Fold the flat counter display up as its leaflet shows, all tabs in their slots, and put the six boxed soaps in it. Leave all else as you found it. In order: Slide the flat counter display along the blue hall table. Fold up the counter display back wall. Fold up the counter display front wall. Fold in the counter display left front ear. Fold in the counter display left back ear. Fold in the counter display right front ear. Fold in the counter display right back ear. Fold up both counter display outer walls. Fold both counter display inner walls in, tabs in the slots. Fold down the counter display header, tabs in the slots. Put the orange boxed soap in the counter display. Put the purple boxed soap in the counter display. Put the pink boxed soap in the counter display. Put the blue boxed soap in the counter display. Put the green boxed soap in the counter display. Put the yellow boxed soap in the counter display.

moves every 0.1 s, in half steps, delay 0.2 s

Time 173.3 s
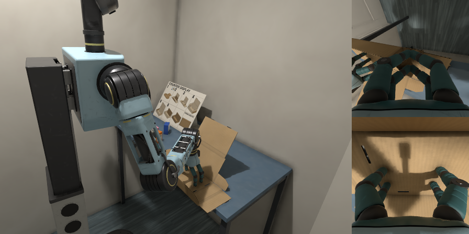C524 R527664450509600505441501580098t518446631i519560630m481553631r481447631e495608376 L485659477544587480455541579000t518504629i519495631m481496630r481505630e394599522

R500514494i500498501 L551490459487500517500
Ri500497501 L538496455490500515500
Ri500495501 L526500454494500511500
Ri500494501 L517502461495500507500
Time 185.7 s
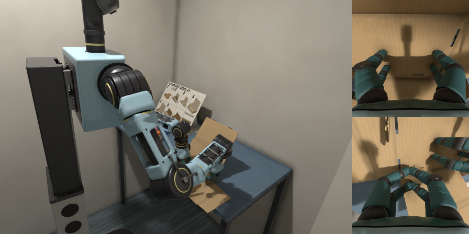C524 R546655443492592538440465572000t518494630i519503630m481504630r481495631e503600361 L517664464507600506441500581092t518554631i519445631m481447631r481553631e447598498

R499500502 Li500502501
R509494476
R522494453 Lt501497501
R545500438
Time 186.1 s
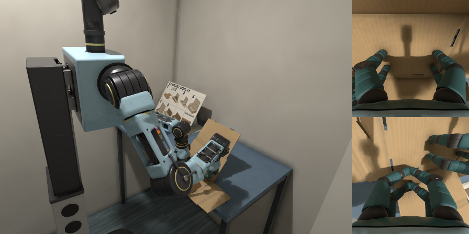C524 R544656446492592538440465572000t518494630i519503630m481504630r481495631e503601364 L517664464507600506441500581092t518554631i519445631m481447631r481553631e447598498

R567508435
R591504451 Li500503501
R599494469
R576488486
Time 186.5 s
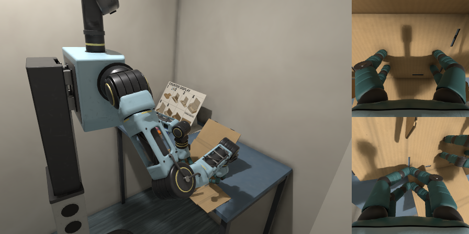C524 R552656437492592539440464572000t518494630i519503630m481504630r481495631e505599360 L517664464507600506441500581092t519554631i519445631m481447631r481553631e447598498

R543492495
Lt500496501i500504501
hold
hold
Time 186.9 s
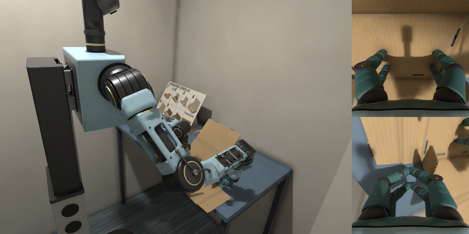C524 R564655434491592539440464572000t518494630i519503630m481504630r481495631e511596364 L517664464507600505442500581092t519554631i519446631m481447631r481553631e447598498

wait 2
Li500505501
R500500504
Lt500495501
hold
R499500502 Li500506501
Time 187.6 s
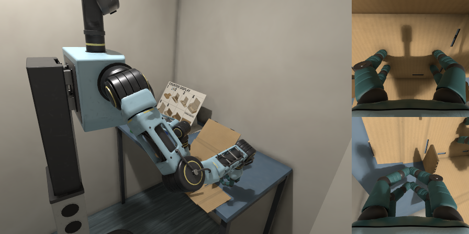C524 R565655434492592539440464572000t518494630i519503630m481504630r481495631e511596364 L517664464507600506441500581092t519554631i519446631m481447631r481553631e447598498

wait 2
R488494491501510481500t501527482i500463468m500462468r500539467e468510467 L496492505t500497501i500504501m500498500r500502499
R475484482501522462500t501528481i500462467m500461466r500540465 L493464506500498494500t500496501i500506501m500502500r500499500
R453472465513534447500t501521487i500470477m500469477r500532476 L483428511498490482500t500497500i500504501m500501500r500499500
R436460455526540441500t500506496i500491493m500490493r500511492 L468398516495480468500t500497499i500504500m500505500r500496500
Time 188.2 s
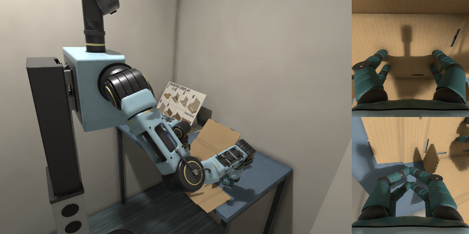C524 R565655434494592539440466572000t518494630i519503630m481504630r481495631e510596363 L517664464507600506441499581092t518553631i519445631m481446631r481553631e447598498

R423460448539540440500t500495500i500508500m500506500r500494499e334488389 L448396525490468452500t500493500i500513500m500514501r500486501
R422466447545538442500t500494501i500510501m500508501r500492500e311488419 L434410535488460442500t500497500i500504500m500505500r500496500
R428480447547532447500t500493501i500510502m500508501r500492501e304488453 L424438538487456438500t500498500m500502500r500498500
R432492447546528451500t500494501i500508501m500508501r500493501e319482477 L420466536486458439500t500490499i500512499m500513499r500488499
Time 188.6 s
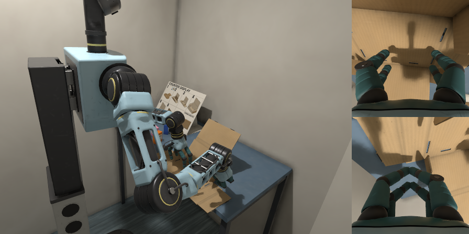C524 R558650428530583546448474581000t519492630i519505629m481506630r481494630e491597345 L514651466521598505435510575080t518548631i519452631m481451631r481549631e439600507

R436504444546524457500 L413486532486458441500t500497500i500501500m500503500r500497500
R434512443546520464500t500496500i500504500m500505500r500495500 L407494527486460441500t500491500i500515499m500515499r500486499
R432518442549516471500i500503500 L399496524488460442500t501500500i500498500m500499500r500500499
R433522445553514479500t500497500i500504500m500503500r500496500 L396498521488460440500t500499500i500500499m500501500
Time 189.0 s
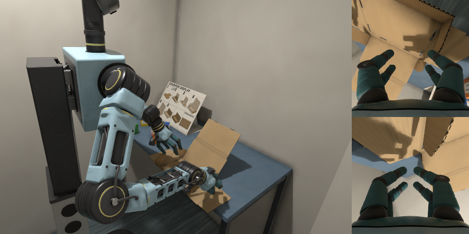C524 R547648420559557558453466581014t519485631i519515631m481515631r481486631e462594338 L502643472552585508427540556063t518540631i519461631m481461631r481540631e415604516

R439526447556512487500t500498500 L396500517488462440500t500499500i500498500m500498500r500501500
R445528452560510495500t500497500i500503500m500503500r500497500 L397506513488462440500t500495500i500503500m500503500r500496500
R457530456563508504500 L393526507488462440500t500491499i500515498m500514498r500485499e402474476
R466532464566508512500t500496500i500504500m500504500r500496500 L391552500488462442500t500496500i500504500m500504500r500496500e429488463
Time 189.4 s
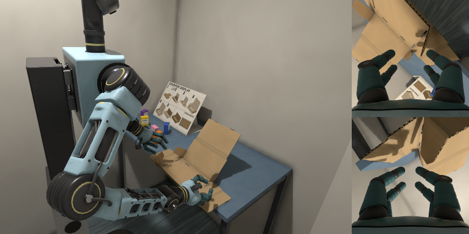C524 R537650411570531565455449573021t519482631i519518631m481518631r481482631e452588335 L486642476574565517434566536061t519539631i519462631m481462631r481539631e390601518

R480540469570510520500i500503500r500497500 L398580494488462440500t500495499i500507499m500507499r500493499e461510445
R488550474574512525500t500496500i500504500m500504500r500496500 L415598494488462440500t500485497i500519495m500519495r500480495e495532423
R496560475577516533500 L456600503488460436500t500495499i500507499m500507499r500493499e534554404
R500564477577518539500t500497500i500503500m500503500r500497500 L500592517487458433500t500486497i500522494m500522494r500478494
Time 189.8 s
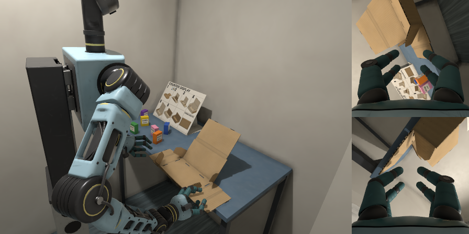C524 R531655405572509568461423551028t519478631i519522631m481522631r481478631e457590334 L469649477586540533453587518046t519532631i519470630m481470631r481531630e376598513

R503558482569518545500 L531576526486460439500t500502502i500494503m500494503r500506503
R503546486557514547500t500499500 L540560530487466450500
R501528492535508537500 L530538522490478469500
Lt500503501
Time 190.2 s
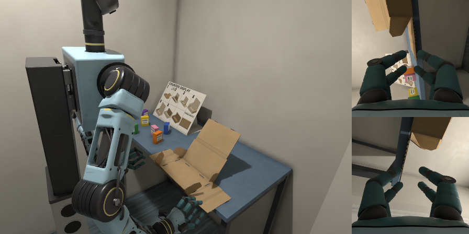C524 R531664400578497562484403515034t519475631i519525631m481525631r481475631e462598343 L466664479585509551486599505017t519520629i519486627m481486628r481514627e385608497

R498504499505502508500 Lm500498500
Lr500501500
R499500502
hold
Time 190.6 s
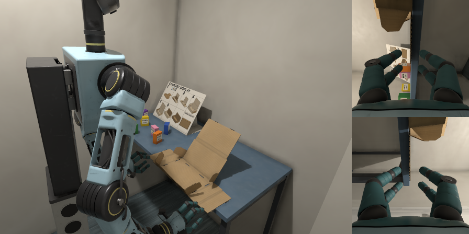C524 R531668399581500559500400500035t519474631i519525631m481525631r481475631e463599344 L470668482581499559501600500034t519525631i519475631m481475631r481525631e394611489

hold
hold
L499502504
hold
hold
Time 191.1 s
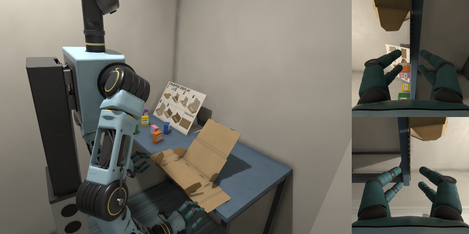C524 R531668399581500559500400500035t519474631i519525631m481525631r481475631e463599344 L470668482581500559500600500034t519525631i519475631m481475631r481525631e393611489

L499500502
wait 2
R517500513t500503499i500496499m500495499r500504499 L515500512t500497499i500504499m500504499r500496499
R532500523t500509498i500485496m500485496r500515496 L531500525t500491497i500514496m500513496r500486496
R540500530t500504500i500495500m500495500r500505500 L540500530t500495500i500505500m500504500r500495500
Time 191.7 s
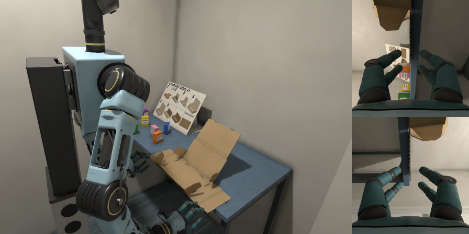C524 R531668399581500559500400500035t519474631i519525631m481525631r481475631e463599344 L470668483581500559500600500034t519525631i519475631m481475631r481525631e393611489

R535500526t500503501i500497501m500496501r500503501 L536500529t500497501i500503501m500503501r500497501
R525500520t500502501i500499502m500499502r500501502 L525500520t500498502i500501502m500501502r500499502
R513498511t500504501i500497501m500497501r500503501 L515498512t500496501i500503501r500497501
R504496506498500499500t500505500i500496500m500495500r500504500 L507498505502500501500t500495500i500505500m500504500r500495500
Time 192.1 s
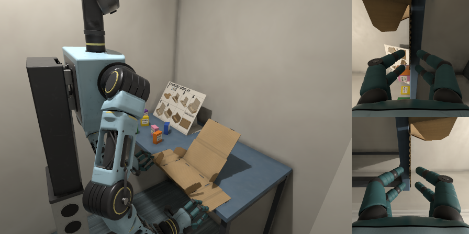C524 R537668403581500559500400500023t519480631i519518631m481518631r481482631e465601346 L475668487581500559500600500022t519520631i519482631m481481630r481518631e396611491

R501494503495500496500t500505500i500495500m500494500r500505500 L502496501506500502500t500494500i500505500m500505500r500495500
R499490502488500491500t500505500i500495500m500495500r500505500 L500490500512500509500t500494500i500505500r500495500
R499482502478500485500t500505500i500495500m500495500r500505500 L500482500522500517500t500494500i500505500m500504500r500495500
R496468505463500473500t500505500i500495500m500495500r500505500 L501468496537500527500t500494500i500505500m500504500r500495500
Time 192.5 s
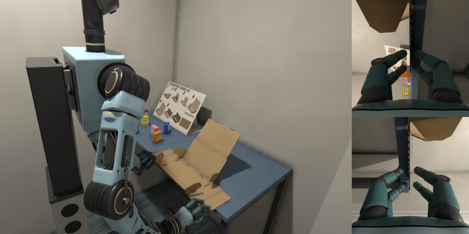C524 R538668404581500559499400502012t519485631i519514631m481513631r481486631e466601347 L477668488581500559499600502011t519514631i519486631m481485631r481514631e397611491

R493454508450500462500t500505500i500495500m500495500r500505500 L503456493551500536500t500494500i500505500m500504500r500495500
R488444515435500452500t500505500i500495500m500495500r500501500 L507446486566500546500t500495500i500501500m500504500r500499500
R483438523424500446500t500505500i500501500 L514438480576500554500i500500499m500504500
R475436531417500441500t500508496i500486493m500487493r500516493e437480496 L522438470583500559500t500500499i500500499m500504500r500500499
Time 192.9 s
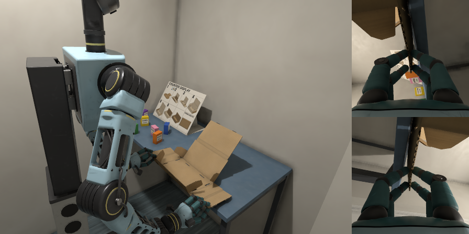C524 R538663405581500559483404523002t519491631i519509631m481507631r481490632e462600345 L477663487581500559483596523001t519507632i519490632m481490631r481510632e394611493

R470438540414500438500t500519488i500468479m500471479r500535478e431484506 L527438461586502560500m500504500
R465446547415500436500t500527478i500455460m500460462r500547459 L533446452586502560500t500489494i500518492m500513493r500481491
R463456552417500437500t500528479m500460462r500546458 L537456448585502559500t500476486i500534479m500529480r500462476
R461468552421500443500i500458462r500545459 L537468446580500555500t500468477i500544463m500538464r500453460
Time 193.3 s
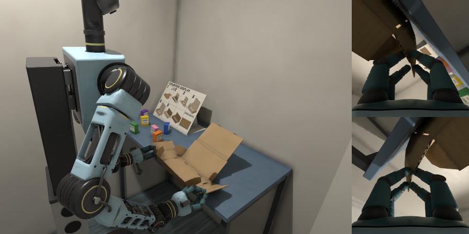C524 R534652410581501559456435562000t519495630i519508631m481503630r481490632e452596343 L481652482581500559455565561002t519507631i519488632m481494631r481514632e391610494

R465478549431500451500i500460463r500544460 L535478451571500550500t500469477i500544461r500454460
R473488539448500463500m500461463 L529488462554500539500m500537465
R482496525464498476500 L519494477537500527500t499471478
R492500510i500462466 L509498493t498471478
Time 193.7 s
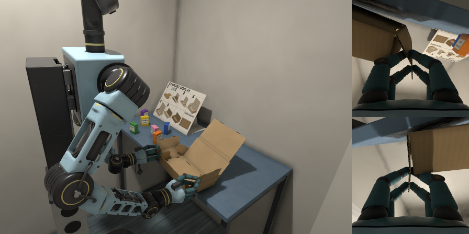C524 R528647418581500558442484580000t519493630i519505630m481503630r481491631e441595350 L486647474581500559442518579000t520503630i519490631m481498629r481510631e393611488

R499504497493498495500t499532478i500463464 L498502506509498505500t498470477i500544460
R506508485502498501500 L489508517500496500500
R516514474506500502500 L483514528496496499500
R521520467 L479522535496496499500
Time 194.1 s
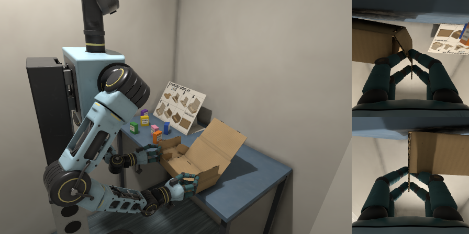C524 R528647419581501559441496581000t519492630i519504630m481503629r481491631e438595352 L487647473582500558443505582000t520503630i519490632m481498629r481509631e393611488

R523526466t499529480i500460462m500461463 L478526537
R522530470494500493500 L479532535507496505500t498473479i500547458m500537465
R521532474487500489500 L480534531515496512500
R517534478475500482500 L485534524525496520500
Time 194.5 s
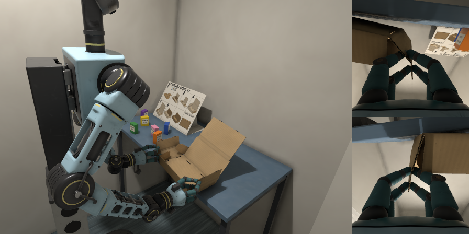C524 R530650415581500559441491581000t519497629i519508631m481503630r481491631e441596350 L485650477581499558442509581000t520499629i519486633m481497629r481509631e393611489

R511528493469500475500 L495530513531498526500
R502522501460500470500 L500526504539498532500
R499516504460500470500 L501520503541496532500
R504504501483500487500 L501508509520496516500
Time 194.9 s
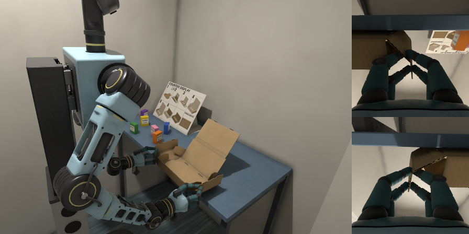C524 R532655413581500559441506580000t519498628i519509631m481503630r481491631e444598352 L483654479581499558442496581000t521498628i519485633m481497629r481509631e393611490

R515492499513502511500 L504498518491496497500
R530484505534502528500e520498480 L514492531468496482500
R541478515543500533500 L526486540460496475500
R548478525538500529500 L538484542464496476500
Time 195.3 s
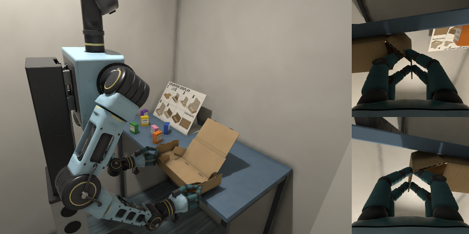C524 R532655414581499559441512580000t519497628i519509631m481503630r481491631e444600354 L484655479582499558442490581000t521498628i519485633m481497629r481509631e394611489

R552480532532500523500 L546484543471498481500
R546484532522500515500 L544488536481498487500
R538488529514500509500t500520486i500463473m500467474r500536473 L538490529488498491500t498480485i500541472m500531475r500464473
R525494520509500505500t500507496i500486493m500487493r500514493 L525496520493498495500t499493496i500515494m500512494r500486494
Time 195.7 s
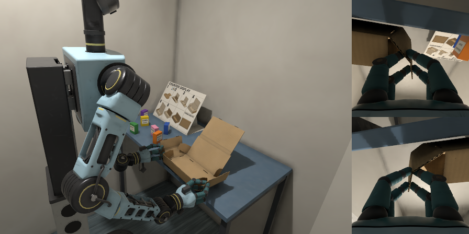C524 R540652418581500559441486580000t519497628i519509631m481503630r481491631e449601352 L491652485581500559442515580000t521499628i519486632m481497629r481509631e395611492

R515498510507500505500t500499500i500501500m500501500r500499500 L511498515494498498500t500501500i500498500m500499500r500501500
R508498501507500505500t500497500i500504500m500503500r500497500 L503498510495500496500t500503500i500496500m500497500r500503500
R506494496509500505500t500499500i500501500m500501500r500500499 L497494509493500495500t500500499i500500499m500500499r500500499
R503484491509502505500t500498500i500502500m500502500r500499500 L491486507493500495500t500502500i500499499m500499499r500501499
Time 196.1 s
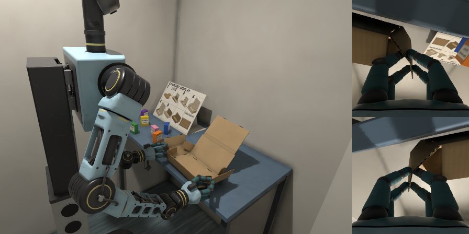C524 R544651421580500559442480579000t519495629i519511631m481505630r481489631e452603353 L495651489581500559442521579000t521500629i519484633m481495630r481511632e397611494

R502474488t500490501i500508500m500511500r500491500 L486476508495500496500t499512501i500493499m500490501r500508499
R496466483504500501500t499482502i500517499m500519500r500482499 L480468503497500497500t498522502i500485498m500481502r500518499
R488464481r500486500 L475464499t498521502i500485498r500519499
R489472483t499489501i500507499m500511500r500493499 L481474495i500491499m500488501
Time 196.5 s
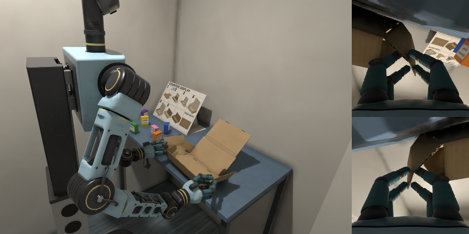C524 R545648420581500559443475578011t519489629i519516632m481511630r481485631e452602352 L493649490581500559443525578013t520507629i519478632m481490629r481517631e396611495

Ri500501500r500499500 Li500502500r500504500
Ri500498500 L496494499i500507500r500496500
Lt500501500r500494500
Li500504500m500499500
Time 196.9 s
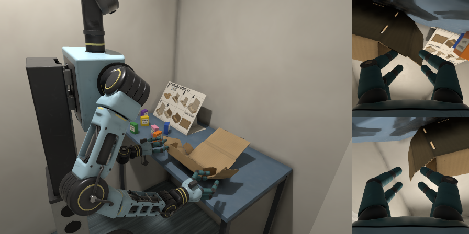C524 R544644417581500559443474578035t518476631i519527631m481525631r481474631e450599348 L491645489581500559443526578039t519524631i519469631m481476631r481532631e392610497

Lr500497500
R496500499 L498502499498500499500m500501500r500501500
R488502493 L494508498491498495500t500497500i500506499m500507499r500495499
R478504485502500501500r500501500 L491516495481498487500t500498500i500503500m500502500r500497500
R472512479507498505500t500503499i500494499m500495499r500506499 L488528491470496476500t500493499i500511497m500511497r500488498
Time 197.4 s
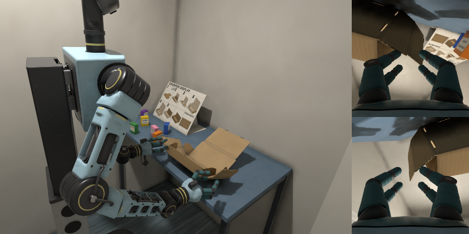C524 R544644417581500559443474578034t518475631i519526631m481525631r481475631e450599348 L491644489581500559443526578035t519525631i519474631m481475631r481526631e392610497

R470520476513496511500t501500500i500500501m500501500r500501500 L485538488462496471500t500498501i500502501m500500501r500497501
R479524482519494513500t500505499i500492498m500493498r500507498 L484546486457496467500t500494499i500509498m500510498r500492499
R492524488518494515500t500499501i500501501m500501501r500499501 L483548483453496465500t500502501i500497501m500498501r500502501
R500520494519494513500t500503500i500494499m500495500r500506499 L480546480455496466500t500500501i500498501r500501501
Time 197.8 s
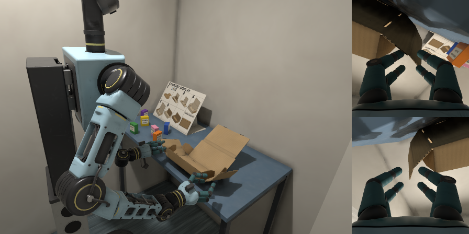C524 R540646414580500560443470577030t518477630i519523631m481523630r481477631e449597346 L489648488580499560446543572022t519520630i519481630m481482630r481519630e393610495

R505520498517496513500t500499501i500502501m500502501r500497501 L474538478458496469500t500501501i500497501r500502501
R504518500514496509500 L467518486468496477500
R506516502510498508500 L464500499476496485500
R505512504505498504500t500499500 L474496507486498491500
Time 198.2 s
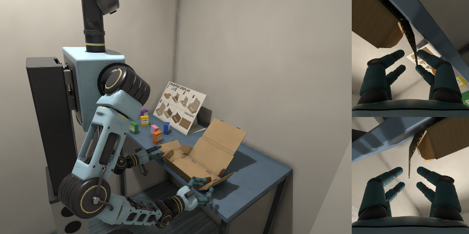C524 R539650413578500562443458571026t519478631i519520631m481521630r481480630e452597344 L486656485578499562455569557024t519520631i519480631m481481631r481520631e396611490

R506512507 L486498510
Ri500501500 L496502505
hold
hold
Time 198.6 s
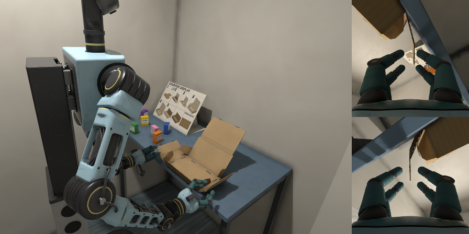C524 R540652413577500563444453568030t519477631i519523631m481523631r481477631e455598345 L481656485577500563460578549023t519520631i519480631m481481631r481520631e393611490

hold
hold
R511500511498500499500t500502499i500496499m500497499r500503499 L511502515i500501500m500500501r500499500
R522502521496502499500t500508498i500488496m500489497r500512497 L524502526500502500500t500499500
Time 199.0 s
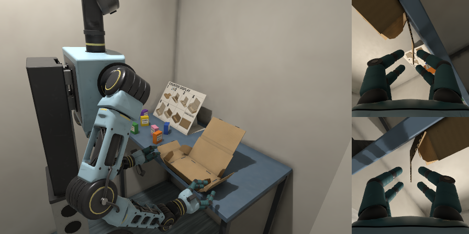C524 R540653413577500563444453568031t519477631i519523631m481523631r481477631e456599345 L481657485577500564460578549023t519520631i519480631m481481631r481520631e393611490

R529502526t500505500i500495500m500496500r500505500 L533502532t500493497i500509497m500509497r500490497
R529500526i500497501m500498501r500503501 L532502529t500495500i500504500m500505500r500496500
R521498518498500499500t500502501i500499502m500499502r500501502 L520502520501500503500t500495500i500503501m500505500r500496500
R512498513497500497500t500504501i500497501m500498501r500503501 L510502512503500503500i500501501m500502501r500498501
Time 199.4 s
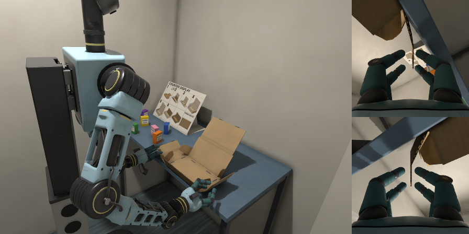C524 R544653416578500563444454569018t519482630i519516630m481517629r481483630e457600347 L485657489578499563461578549016t519516630i519484630m481484630r481516630e395611492

R504496508495500496500i500495500m500496500r500505500 L504500506503500503500t500496501i500503501m500504501r500497501
R499496504495500496500t500505500i500495500m500495500r500505500 L501498503503500503500t500495500i500504500m500505500r500496500
R497496503t500506500i500495500r500505500 L500496500t500495500i500504500m500505500r500496500
R497496503t500506500i500495500m500496500r500505500 L501494498505500504500t500494500i500505500m500505500r500495500
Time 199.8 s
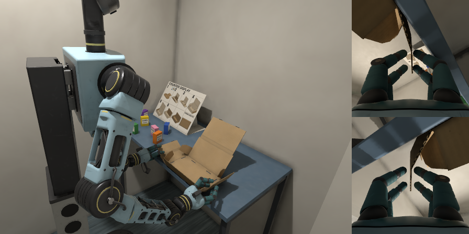C524 R546653419578500563443457570012t519486631i519514631m481515631r481486631e458602349 L487657491578500563459576550009t519512631i519487631m481488631r481513631e396611493

R495490509497500497500t500505500i500495500m500496500r500505500 L505484491517500513500t500495500m500505500r500495500
R489484513494500493500t500506500i500495500m500496500r500505500 L513472483531500525500i500504500m500505500r500495500
R484478520487500489500t500501500i500495500m500496500r500505500 L521462474543500533500t500492496i500512495m500512495r500489495e506502496
R478476524480500484500i500500499m500495500r500504500 L526460465551500540500t500480487i500529481m500529480r500471481
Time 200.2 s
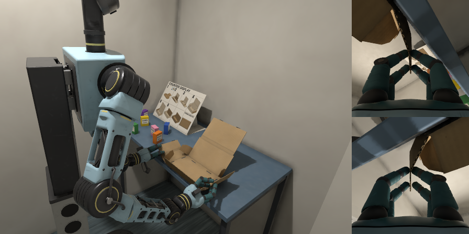C524 R546652419578500563443459571001t518492632i519509631m481511631r481491631e458602349 L488656490578500563456571554000t519507632i519490631m481492632r481509631e396611493

R476478530475500480500t500514493i500481490m500482491r500518491 L532462459556502544500t500470477i500541465m500541463r500459464
R473480533472500479500t500527483i500466475m500466476r500533475 L534468455558502545500t500469476i500542462m500542460r500458461
R473484533470500476500t500535474i500458461m500457461r500542460 L533476457555502542500t500470477i500541463m500541461r500459462
R476488530470500476500i500459462e476500519 L529484462548500537500t500471478
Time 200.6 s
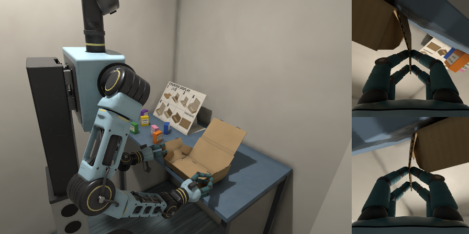C524 R542648423578500563440472575000t518492632i519505630m481508631r481494631e453601351 L492649485578500563442541571000t519505630i519493630m481495631r481507630e397612491

R480494525474500479500t501533476r500540462 L521490472538500529500
R485498518478500483500 L516496480528500523500
hold
R495498507
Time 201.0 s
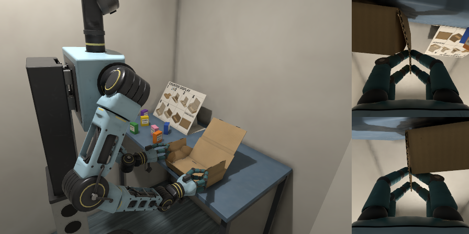C524 R539647428578500562438493578000t518493631i519505630m481507630r481496631e448602354 L497647479578500563437508577000t519505630i519493630m481495631r481507630e401612486

hold
L500500500500500500500
hold
hold
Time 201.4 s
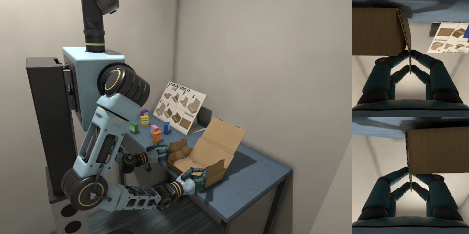C524 R538646428578500562438498578000t519493631i519505630m481507630r481495631e447602355 L498646478578500563437501578000t519505630i519493630m481495631r481507630e402612485

R501502498 L502502494505500504500
R505502493503500503500 L506502489510500508500
R509504486505500504500 L501502498506500507500
R513504483505500504500 L489504511498500499500
R516508480504500506500 L476510530488500491500
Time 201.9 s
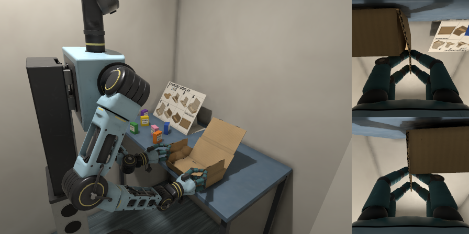C524 R538647428578500563437497578000t519493631i519505630m481507630r481495631e447602355 L499646477578499563437497578000t519505630i519493630m481495631r481507630e402612484

R517512477504500506500 L468516539481500487500
R520518475 L468522541
R520522475500500500500 L472526534
R517528478495500496500 L479528528502500501500
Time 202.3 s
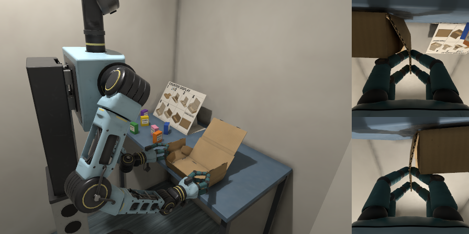C524 R541648424578500563437493578000t519493631i519505630m481507630r481495631e450602353 L495648481578500563437504578000t519505630i519493630m481495631r481507630e400612487

R513532481488500491500 L486530520508500507500
R509534488478500485500 L491530514518500515500
R504538495467500479500i500458461r500541461 L497528507528498523500t499472480
R502528505462502471500 L502524501535498532500
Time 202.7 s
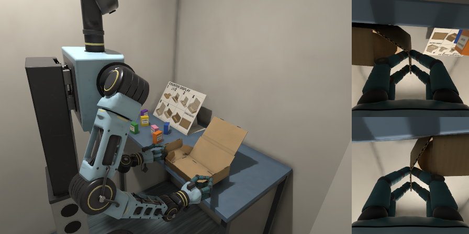C524 R543651421578500563437495577000t519494631i519506631m481507630r481495631e454602352 L492652485578499562438504578000t519504629i519492630m481495630r481507630e398612490

R496520511462502471500 L506518496535498532500
R497508509485500490500 L504506500512500513500
R500496506512500513500 L502494505485500490500
R505488504533500532500 L501486509463500473500
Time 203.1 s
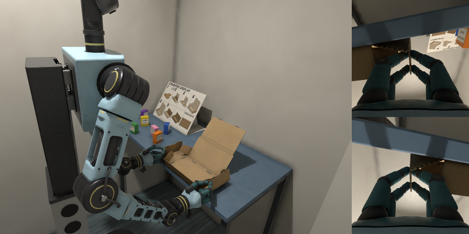C524 R544655420578499563439520577000t519494631i519506630m481507630r481495631e454604356 L492656485578499563438480576000t518505630i519493630m481495630r481507630e400612488

R509482505542500537500 L502482511454500468500
R510482508539500534500 L507482509458500469500
R509482510533500527500 L512482509467500475500
R507486509521500518500 L513486505478500483500
